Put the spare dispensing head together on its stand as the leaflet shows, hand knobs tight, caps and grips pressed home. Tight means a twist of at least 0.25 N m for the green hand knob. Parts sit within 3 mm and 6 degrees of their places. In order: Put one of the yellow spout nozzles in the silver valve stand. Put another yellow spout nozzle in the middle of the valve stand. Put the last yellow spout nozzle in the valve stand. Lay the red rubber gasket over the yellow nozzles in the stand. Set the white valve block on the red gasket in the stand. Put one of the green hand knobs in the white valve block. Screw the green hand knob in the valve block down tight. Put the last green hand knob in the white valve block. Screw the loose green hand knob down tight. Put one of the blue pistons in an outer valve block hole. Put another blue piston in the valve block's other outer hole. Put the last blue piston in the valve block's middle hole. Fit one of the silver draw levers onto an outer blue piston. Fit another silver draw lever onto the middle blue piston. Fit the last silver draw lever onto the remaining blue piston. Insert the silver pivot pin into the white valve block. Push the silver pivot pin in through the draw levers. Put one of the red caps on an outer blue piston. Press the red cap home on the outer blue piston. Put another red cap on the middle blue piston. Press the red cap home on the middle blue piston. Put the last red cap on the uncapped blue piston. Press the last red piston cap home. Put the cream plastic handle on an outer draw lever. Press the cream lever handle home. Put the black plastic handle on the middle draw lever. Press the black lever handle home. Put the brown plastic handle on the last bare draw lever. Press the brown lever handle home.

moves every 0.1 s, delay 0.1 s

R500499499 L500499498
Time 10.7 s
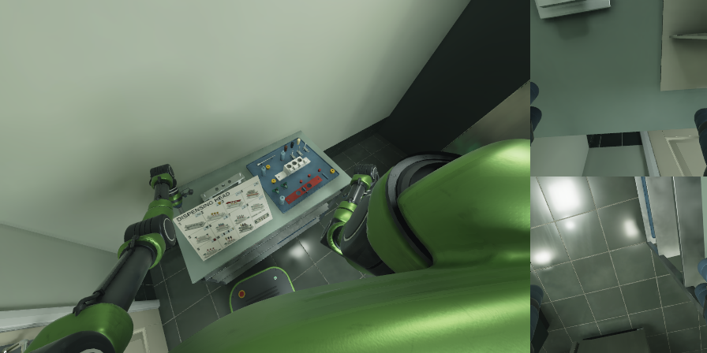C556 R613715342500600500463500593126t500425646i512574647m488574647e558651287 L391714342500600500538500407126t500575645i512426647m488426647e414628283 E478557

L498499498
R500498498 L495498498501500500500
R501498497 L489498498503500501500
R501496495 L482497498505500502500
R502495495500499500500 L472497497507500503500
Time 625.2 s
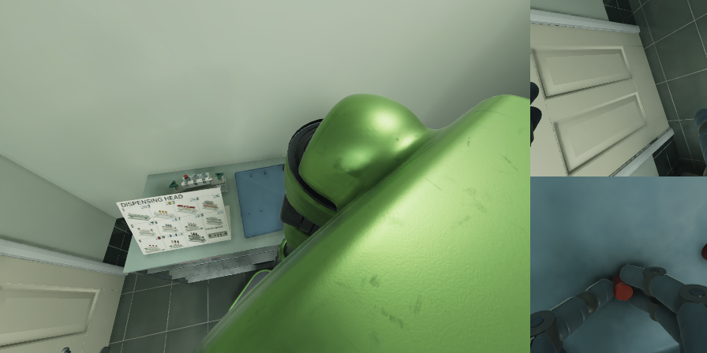C555 R541724357506600499599494490007t500488645i512510646m488515647e521658278 L356703210435571527565571472126t500575645i512426647m488426647e467657195 E448555

R500497499501500500500
R500493499502500499500
R500486500504500498500i500499500
R500479500506500497500t500502500i500500501m500496499
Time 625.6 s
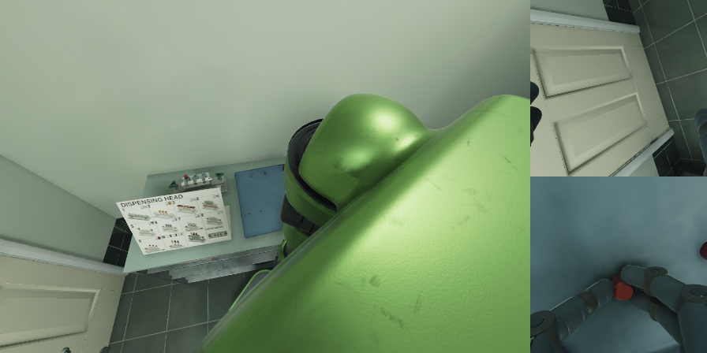C555 R541723357506600501599494490008t500488645i512511646m488515646e520658276 L356703210435571527565571472126t500575645i512426647m488426647e467657195 E448555

R498469500509500497500
R494463501510500496500
R485461507510497496500i500500499
R475464514509494496500
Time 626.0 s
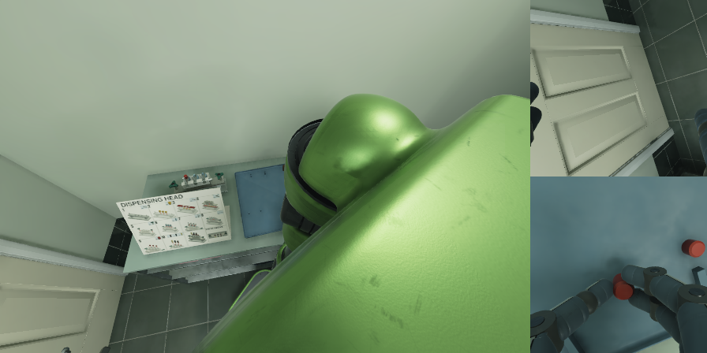C555 R539712358511599511599490490008t500488646i512511647m488515647e518657270 L356703210435571527565571472126t500575645i512426647m488426647e467657195 E448555

R466470519508491497500
R460475522506490498500
R457479523505490499500
R455482524505491500500
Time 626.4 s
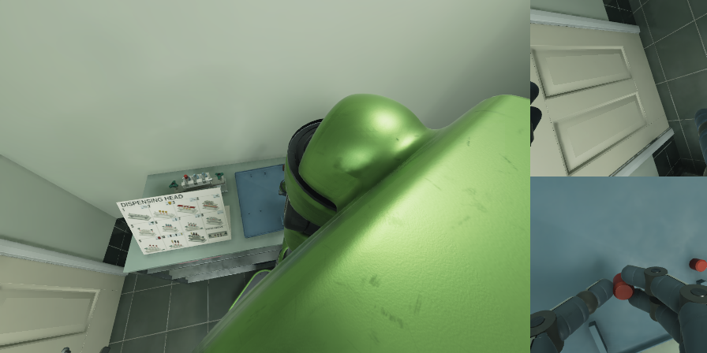C555 R527703365513597520599487499008t500488646i512511646m488515647e521657271 L356703210435571527565571472126t500575645i512426647m488426647e467657195 E448555

R456483523505492501500t500504498i500499500m500495498
R456484522505493501500t500505498m500494498
R457482521505494502500i500498500
R457480521505494502500
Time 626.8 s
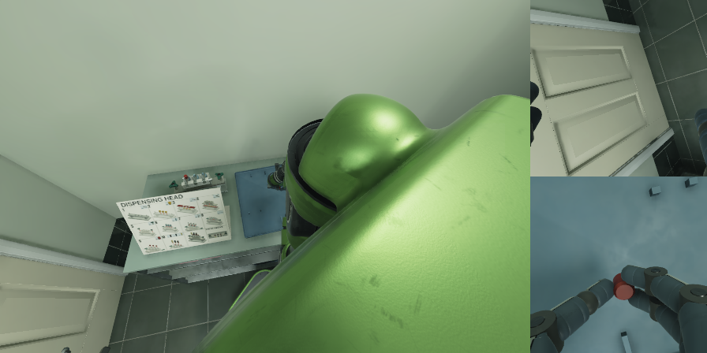C555 R513697373511596526599487507007t500488645i512511646m488515647e523658275 L356703210435571527565571472126t500575645i512426647m488426647e467657195 E448555

R458479521505495502500t500503499i500499500
R458478522504496503500
R457479522504497503500
R456480521503498504500
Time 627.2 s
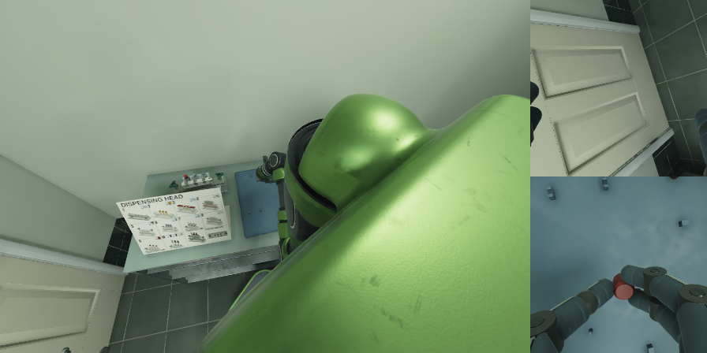C555 R499691381507595531599489511007t500488645i512511646m488515647e523658283 L356703210435571527565571472126t500575645i512426647m488426647e467657195 E448555

R455481519503498504500
R454481516502498504500
R453482514502498504500
R451482512501498504500
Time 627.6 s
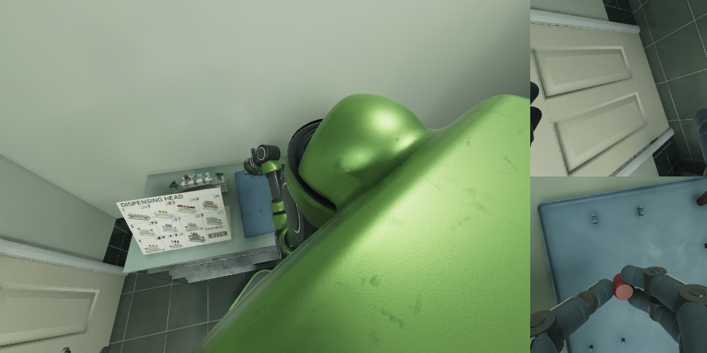C555 R483685387503594533599492513007t500488645i512511646m488515647e521658291 L356703210435571527565571472126t500575645i512426647m488426647e467657195 E448555

R450483510501498504500
R449483508500498505500
R449483506500499505500
R449484506499499505500
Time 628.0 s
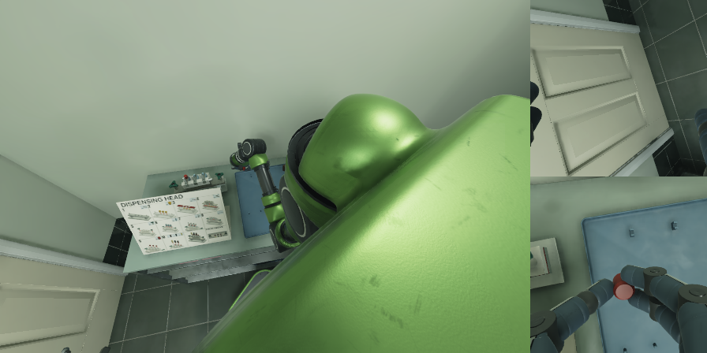C555 R467680390498594534599497514007t500488645i512511646m488514647e516656299 L356703210435571527565571472126t500575645i512426647m488426647e467657195 E448555

R449483506499499504500
R449483506498499504500
R448484504498499504500
R448486501497499503500
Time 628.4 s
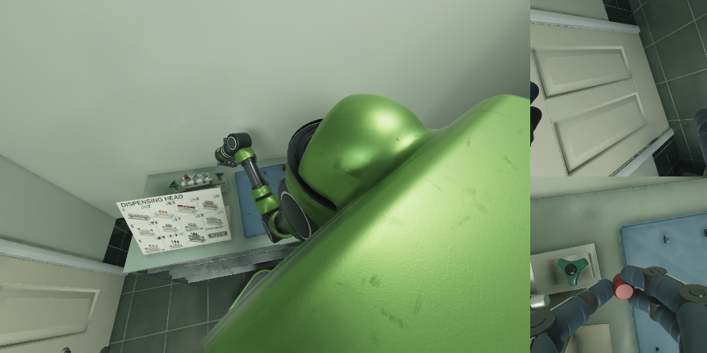C555 R450674392494595532599501515007t500488645i512511646m488514647e510654307 L356703210435571527565571472126t500575645i512426647m488426647e467657195 E448555

R447489497497498503500
R447491494496498502500
R447493492495498502500
R447495492494498501500
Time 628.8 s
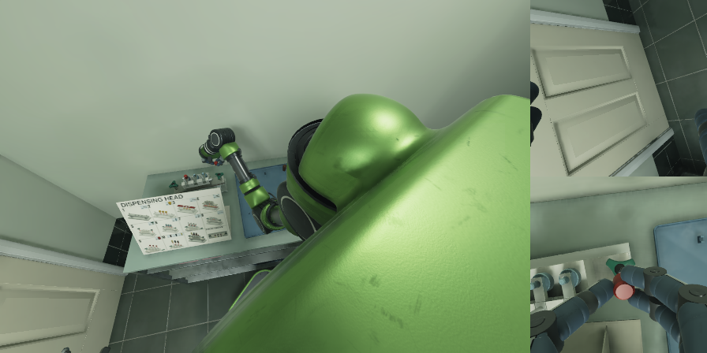C555 R432673389492596528598504518007t500488645i512511646m488514647e501651312 L357704207435571527565571473126t500575645i512426647m488426647e468659193 E448555

R448497491494497500500
R449499490494496499500
R449502489493496497500
R452507489492495496500t500504498
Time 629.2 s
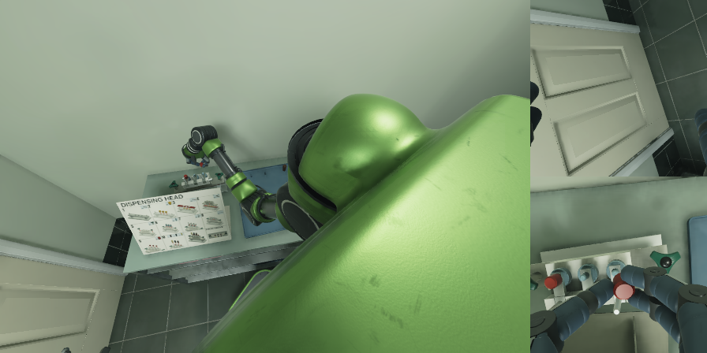C555 R414673386492598520598504521007t500488645i512511646m488514647e491646317 L357704207435571527565571473126t500575645i512426647m488426647e468659193 E448555

R462518491490496493500m500495499
R475527494488497490500m500495498
R488529497489498490500t500504498i500498499m500494498
R496525499490499491500t500505498m500493497
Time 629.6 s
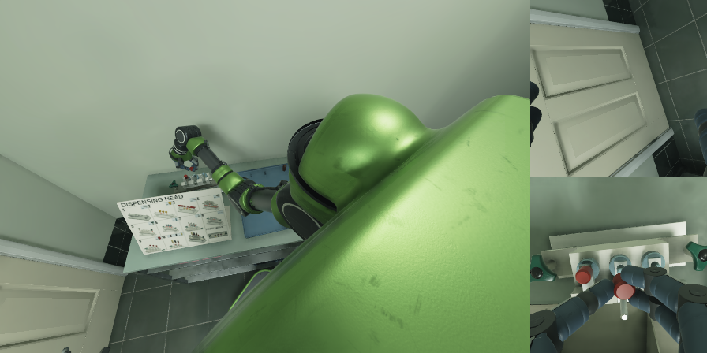C555 R404680384502600508597496524007t500488645i512511646m488514647e481638324 L357704207435571527565571473126t500575645i512426647m488426647e469659193 E448555

R500517500493500493500
R501510501495500495500t500504499m500494498
Rt500503499i500499500m500495499
hold
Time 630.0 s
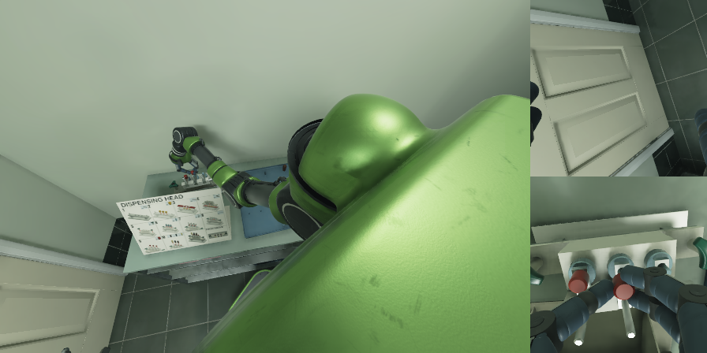C555 R404685384508600501596492525007t500488645i512510646m488514646e478633327 L358704207435571527565571473126t500575645i512426647m488426647e469658193 E448555

hold
hold
hold
R502501499501500500500
R504502499502500500500
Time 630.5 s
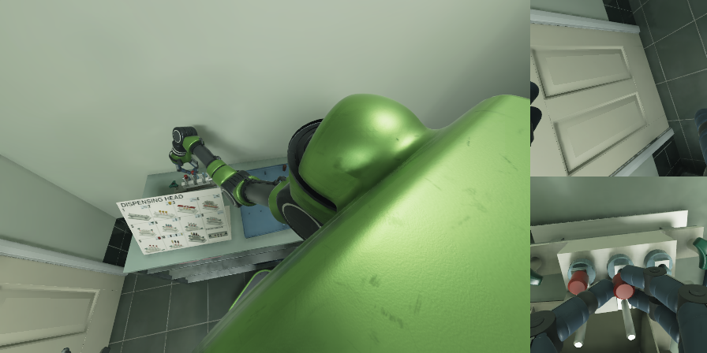C555 R404685384509600501596491525007t500488645i512510646m488514647e478633327 L358704207435571527565571473126t500575645i512426647m488426647e469658193 E448555

R504502499503500499500
hold
hold
R501499499500500500500
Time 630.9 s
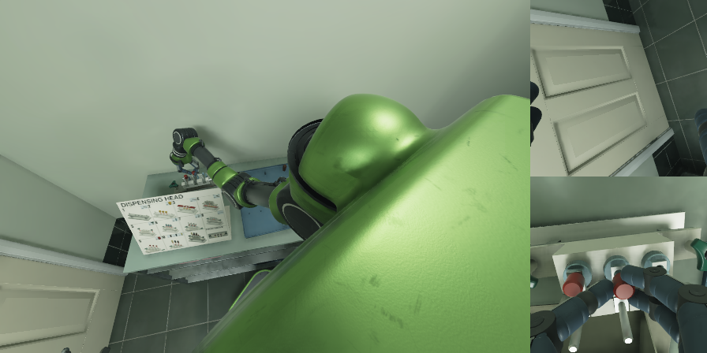C555 R405686384509599503596490525007t500488645i512510646m488514647e479634326 L357704207435571527565571473126t500575645i512426647m488426647e469658193 E448555

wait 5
R501498499
hold
hold
hold
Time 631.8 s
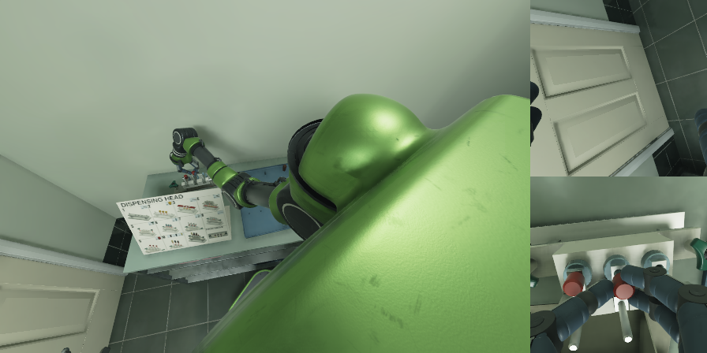C555 R405686384509600503596490525007t500488645i512510646m488514647e479634326 L357704207435571527565571473126t500575645i512426647m488426647e469658193 E448555

hold
R501500499
R501502500
R501504500
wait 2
R500500499
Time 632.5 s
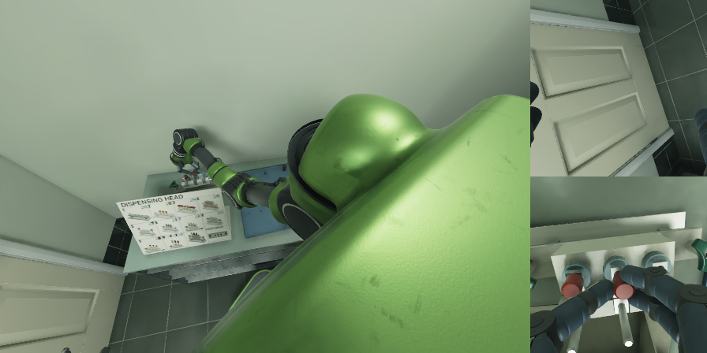C555 R405687384509600503596490525007t500488645i512510646m488514647e479634326 L357704207435571527565571473126t500575645i512426647m488426647e469658193 E448555

hold
hold
hold
R501501500
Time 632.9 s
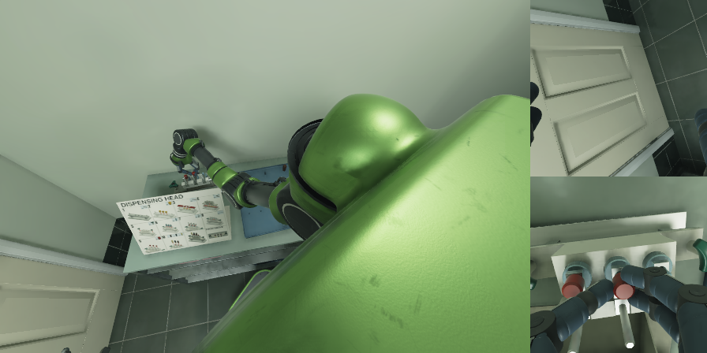C555 R405687384509600503596490525007t500488645i512510646m488514647e479634326 L357704207435571527565571473126t500575645i512426647m488426647e469658193 E448555

R500502499
R501504500
R501504500
hold
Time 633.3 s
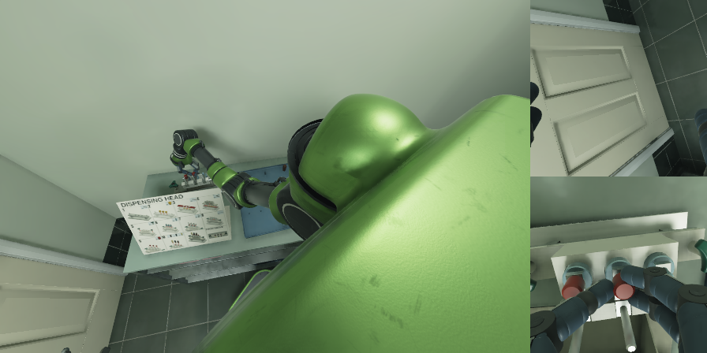C555 R405688384509600503596490525007t500488645i512510646m488514647e478634326 L357704207435571527565571473126t500575645i512426647m488426647e469658193 E448555

hold
hold
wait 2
Rt500501500m500497499
Rt500501500i500501500m500499500
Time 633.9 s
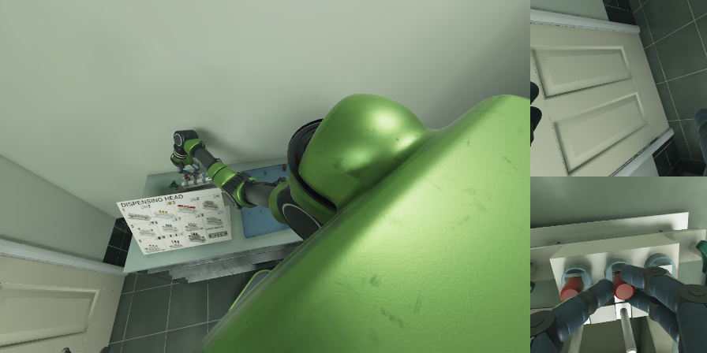C555 R405689384509600503596490525007t500488645i512510646m488514647e479634326 L357704207435571527565571473126t500575645i512426647m488426647e469658193 E448555

Rt500499500i500502500m500502500
Rt500497500i500503500m500503500
Rt500496500i500504500m500504500
Rt500496500i500504500m500504500
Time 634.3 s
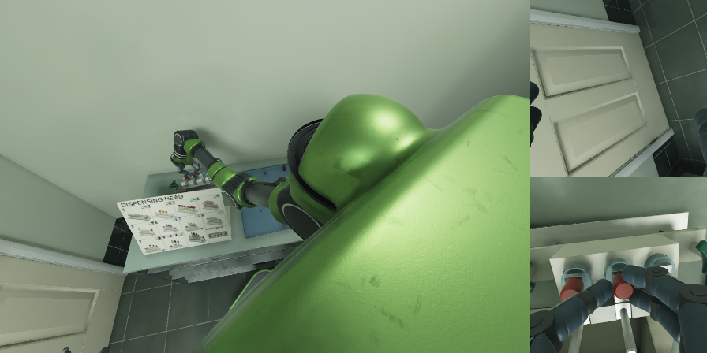C555 R405689384509600503596490525011t500486645i512512646m488516647e479634326 L357704207435571527565571473126t500575645i512426647m488426647e469659193 E448555

Rt500497500i500505500m500502500
Rt500498500
Rt500498500
Rm500499499
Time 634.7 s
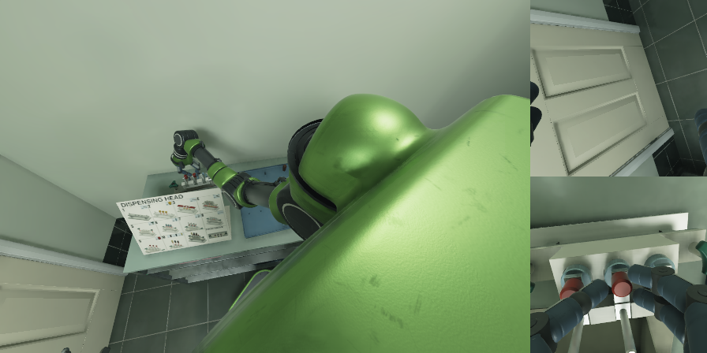C555 R405689384509600503596490525019t500482645i512518646m488519647e479634326 L357704207435571527565571473126t500575645i512426647m488426647e469658193 E448555

hold
Rm500499500
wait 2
R501493498
R502488498t500504500i500496500m500495500
R508487499t500505500
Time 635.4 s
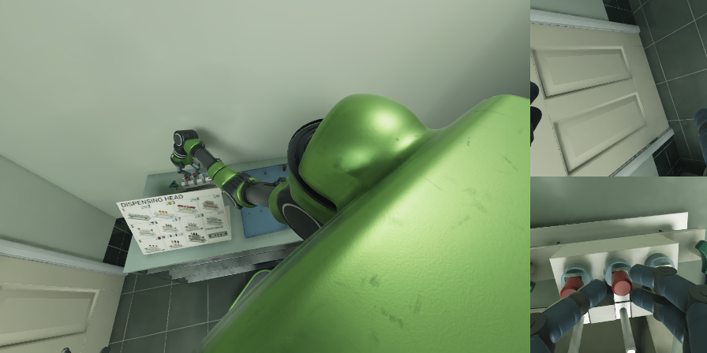C555 R405687384509600503596490525019t500482645i512517646m488517647e479634326 L357704207435571527565571473126t500575645i512426647m488426647e469658193 E448555

R514491500i500496500m500495500
R514495500t500501500i500499500m500498500
Rt500504498i500496499m500496498
Rt500501500i500499500m500498500
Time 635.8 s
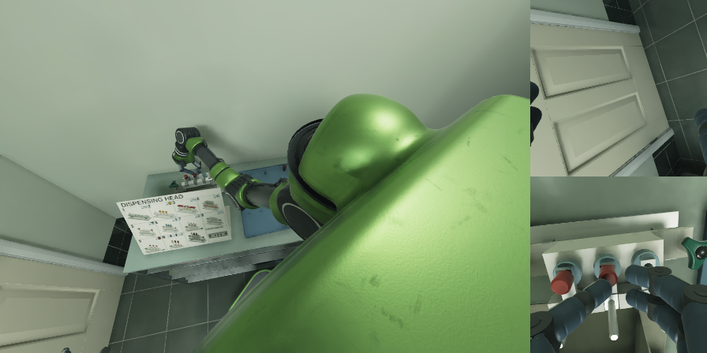C555 R408685384509600503596490525010t500486645i512514646m488513647e481636325 L358704207435571527565571473126t500575645i512426647m488426647e469659193 E448555

R501499500t500504499i500497499m500497499
Rt500505499i500497499m500496499
Rt500498500i500501500m500501500
Rt500498501i500501501
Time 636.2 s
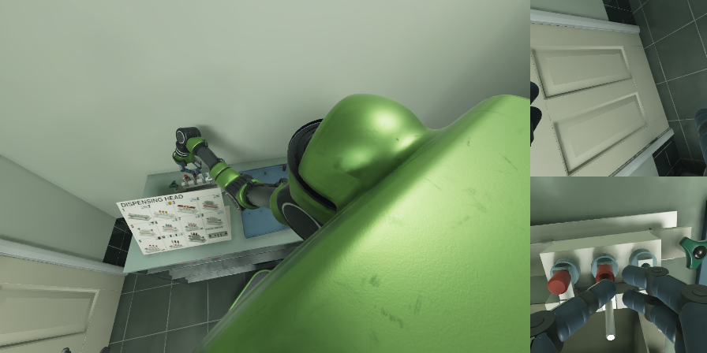C555 R408685384509600503596490525003t500490644i512511645m488509646e481636325 L357704207435571527565571473126t500575645i512426647m488426647e469659193 E448555

Ri500501501m500503501
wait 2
R501500500
R501501501
R501503501
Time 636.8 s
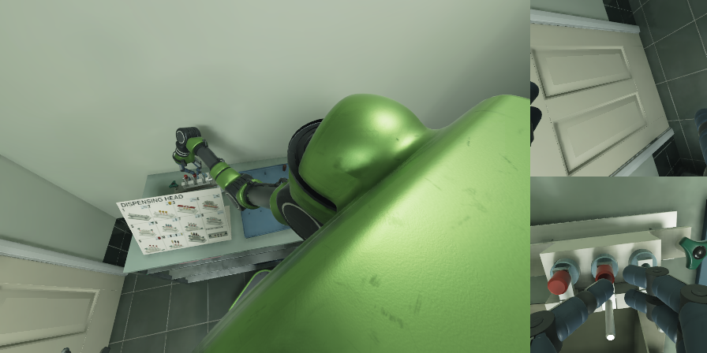C555 R408685384509600503596490525008t500487645i512512646m488512646e481636325 L357704207435571527565571473126t500575645i512426647m488426647e468658193 E448555

R502504501
R502505500
R502506500
R501507500
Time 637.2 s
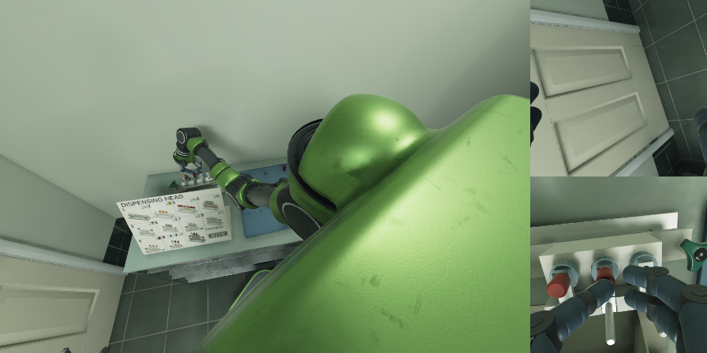C555 R408686384509600503596491525007t500488645i512512646m488512646e481636326 L357704207435571527565571473126t500575645i512426647m488426647e468658193 E448555

R501507500t500498501
R502507500
hold
Rt500496502
Rt500495503
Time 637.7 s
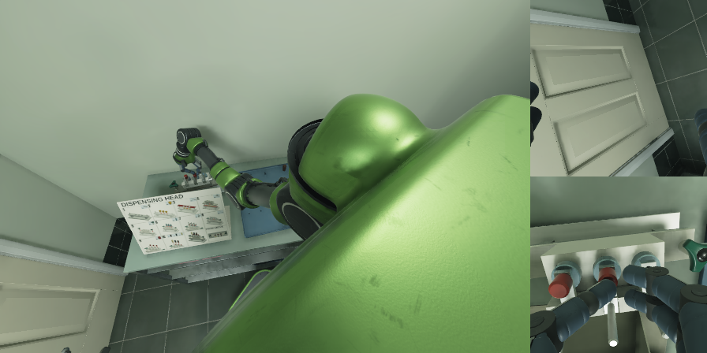C555 R408686385508600503596491525006t500489644i512512646m488512646e480636326 L357704207435571527565571473126t500575645i512426647m488426647e468659194 E448555

hold
Rt500494503
R503507500t500493503
hold
Rt500493504
Rt500492504
R503508500
R502510500t500491503
R502511500
hold
Rt500490504
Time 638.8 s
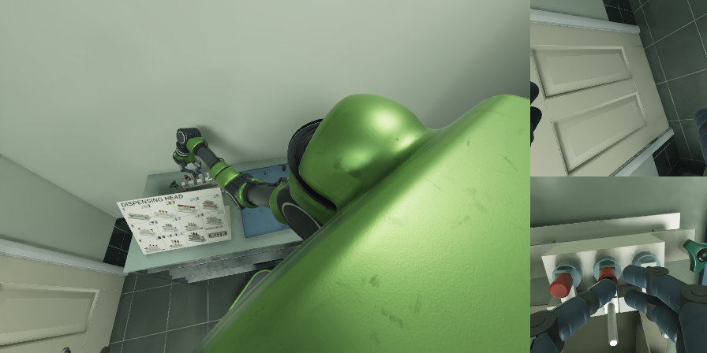C555 R408685387508600503597491525005t500490644i512512646m488512646e480634329 L356703210435571528565571473126t500575645i512426647m488426647e467657196 E448555

Rt500489504
Rt500488504
Rt500488505
Rt500487505
Rt500487505
Rt500487505
Rt500486504
hold
R503509499501500500500t500486504
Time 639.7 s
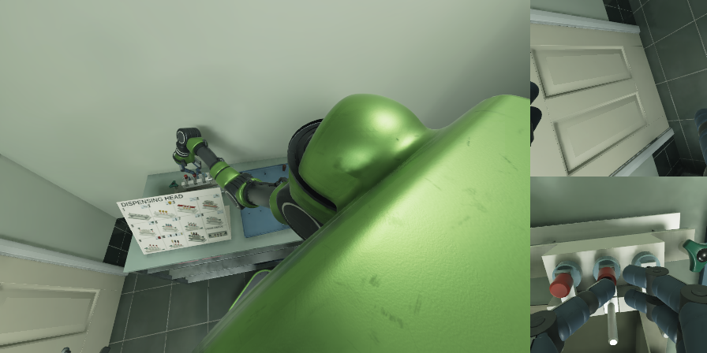C555 R408685387508600503597491525007t500488645i512512646m488512646e480634329 L356703210435571528565571473126t500575645i512426647m488426647e467657196 E448555

R503506499502500501500t500486505
R502501500504501503500t500486505
R502493500506501505500
R502480500510501508500
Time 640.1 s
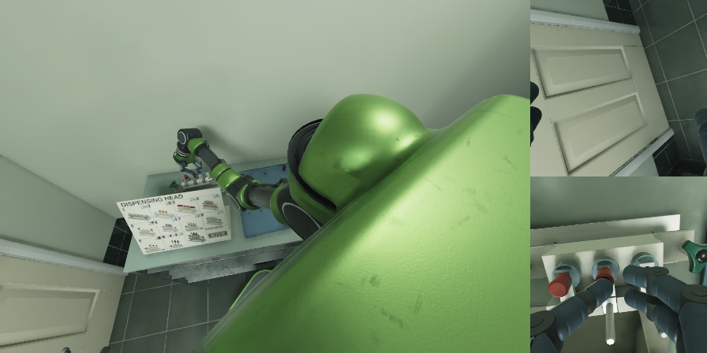C555 R408684387505600506597494524012t500482648i512512646m488512646e482637326 L356703210435571527565571472126t500575645i512426647m488426647e467657196 E448555

R503467499512500511500t500492502
R508454499514501513500t500507497
R516452500514501513500t500511496
R529464504512502509500t500510496
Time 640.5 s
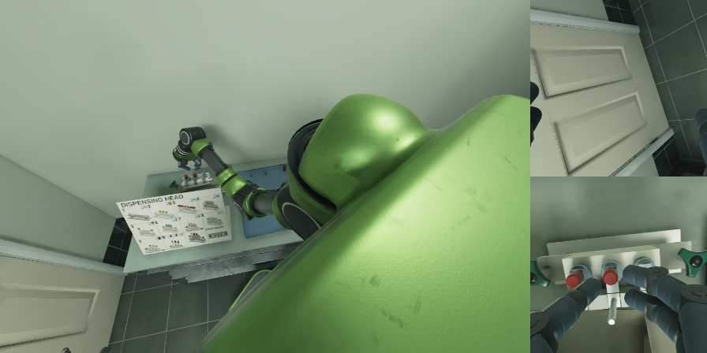C555 R410673385492598521597503524014t500481647i512512646m488512646e489644318 L358704207435571527565571473126t500575645i512426647m488426647e469658193 E448555

R541481508510502505500t500506498
R549499510507502501500
R553509510504502498500t500501500i500501500m500501500
R554514506503501497500t500499500
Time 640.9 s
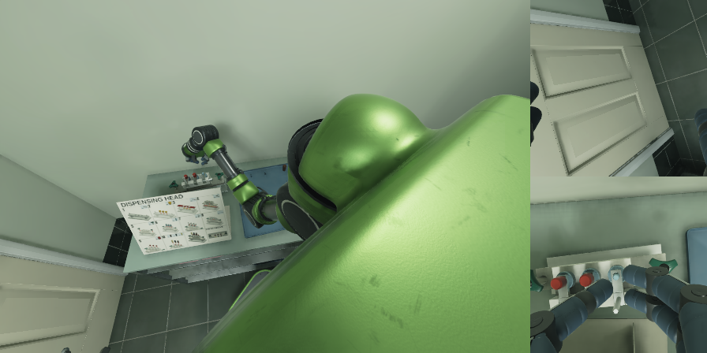C555 R423670389489595530597505522008t500487645i512512646m488512646e498650314 L357704207435571527565571473126t500575645i512426647m488426647e468659194 E448555

R555514503503501496500t500498500i500502500m500502500
R555514499503500496500m500502500
R555514497503500496500t500498500i500502500m500503500
R555515495502500496500t500498500i500502500
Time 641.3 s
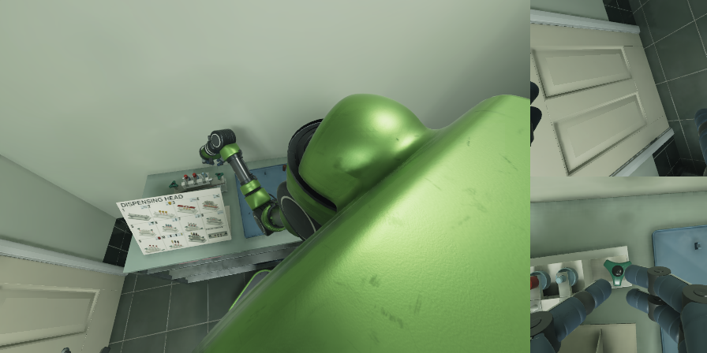C555 R441674389492594533598500522012t500485646i512514646m488514646e507654308 L357704207435571527565571473126t500575645i512426647m488426647e468659193 E448555

R555517493501501496500t500497500i500503500m500503500
R554516494501501495500t500498500i500502500m500502500
R554516494501501495500t500498500i500503500m500502500
R554514494501500495500i500502500
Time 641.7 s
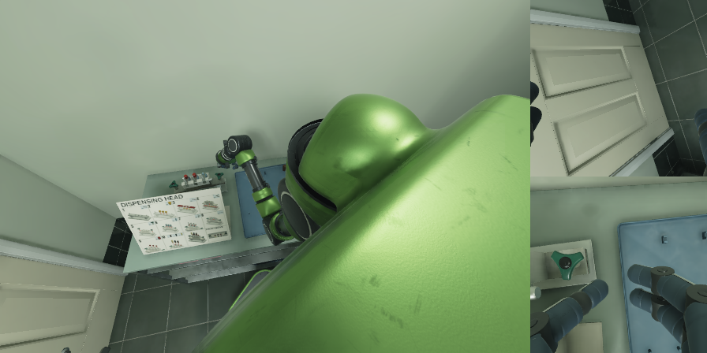C555 R459678389497594534598495520017t500482646i512517646m488517646e514656301 L356703210435571527565571472126t500575645i512426647m488426647e467657195 E448555

R554514494500500495500t500498500i500502500m500502500
R555514493500500495500t500498500m500502500
R555514492499501495500t500497500i500502500m500503500
R555515490499501496500i500502500
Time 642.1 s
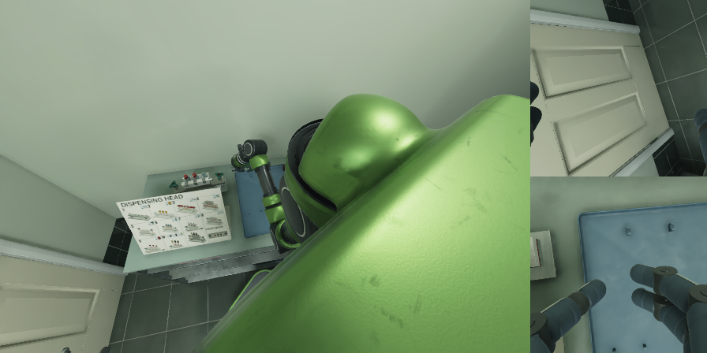C555 R477683387502594534597491520022t500480646i512519647m488519647e519657295 L356703210435571527565571472126t500575645i512426647m488426647e467657195 E448555

R555514488498502496500
R554515487498502496500
R553516485498502496500
R551516485497502496500
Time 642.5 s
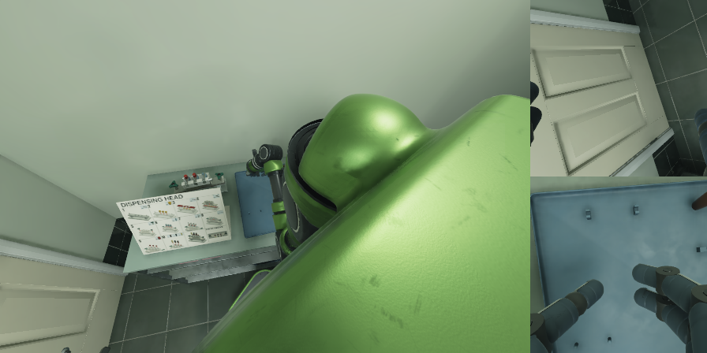C555 R495688384506594533597487519025t500478646i512520647m488520647e523658287 L356703210435571527565571472126t500575645i512426647m488426647e467657195 E448555

R551516484497502497500
R551515483496503497500
R551515481496505498500
R550516480496506498500
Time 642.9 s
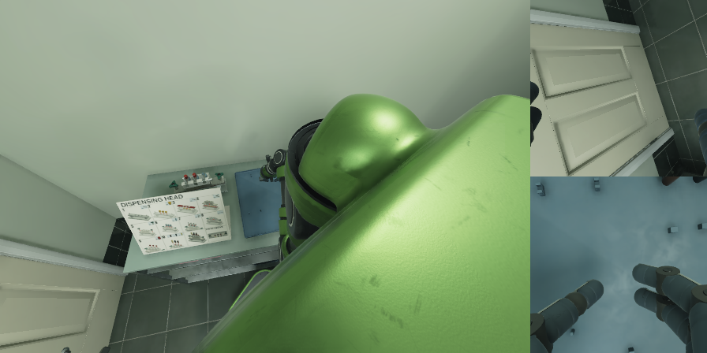C555 R511693378510595529598485516025t500478646i512520647m488520647e523658282 L356703210435571527565571472126t500575645i512426647m488426647e467657195 E448555

R550516479496506499500
R551515480495507499500
R552514481495508500500
R552514481495509500500
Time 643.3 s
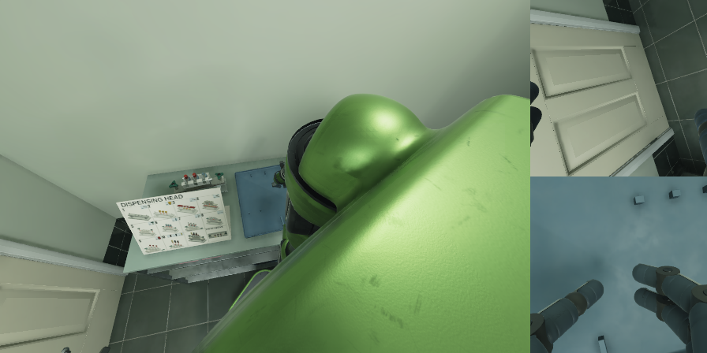C555 R528699372512597523598486510025t500478646i512520647m488520647e522658278 L356703210435571527565571472126t500575645i512426647m488426647e467657195 E448555

R551515480496509501500
R551515481496510501500
R551515482496511501500
R551515483495513502500
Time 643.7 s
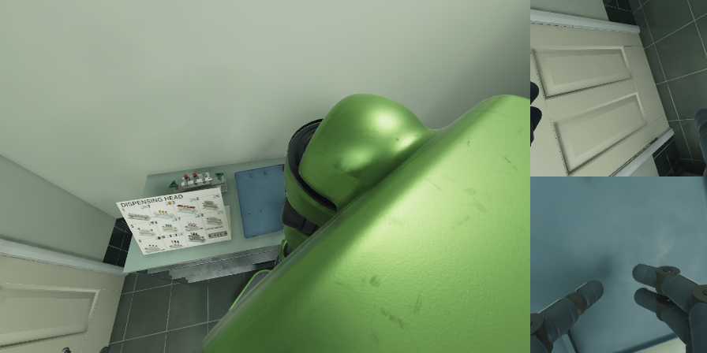C555 R544704366512598517599488499025t500478646i512520647m488520647e521658278 L356703210435571527565571472126t500575645i512426647m488426647e467657195 E448555

R550516484495514502500
R545522486494513503500
R537527489492511504500
R524531494491507505500
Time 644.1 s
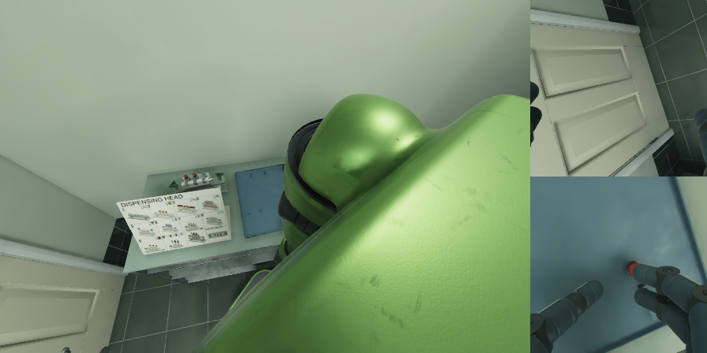C555 R559710361510599509599491486025t500478646i512520647m488520647e523658282 L356703210435571527565571472126t500575645i512426647m488426647e467657195 E448555

R513529498491504505500
R505523500493502504500
R501516501
R500508500498500501500
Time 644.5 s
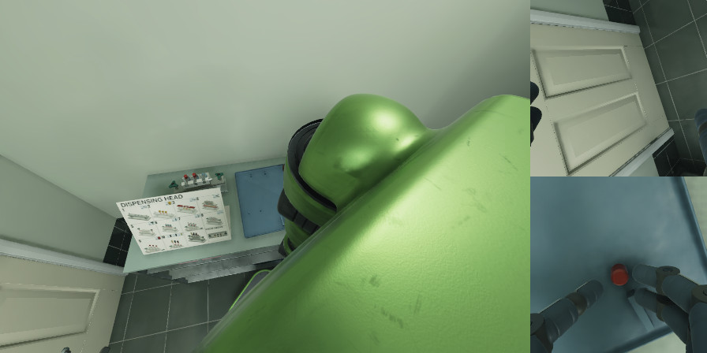C555 R562719360505600500598495483025t500478646i512520647m488520647e526658287 L356703210435571527565571472126t500575645i512426647m488426647e467657195 E448555

hold
hold
R500500499
hold
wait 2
